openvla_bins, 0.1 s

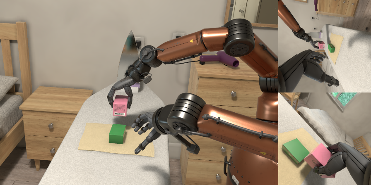R -70 47 1151, -5 95 30, -100 -6 1, 45, tips 13 9 105, 18 66 105, 3 66 105, -11 67 102. L 0 127 827, -63 66 41, -6 48 -88, 74, tips 12 4 105, 17 -82 106, 3 -82 106, -11 -83 102. Camera 1465, 5 -92 -38

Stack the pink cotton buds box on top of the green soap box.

127 134 114 128 129 128 95 128 128 128 128 128 128 128 128 128 128 128 128 128 128 128 128 128 128 234 128 128 128 128 128 128 128 128 128 128 128 128
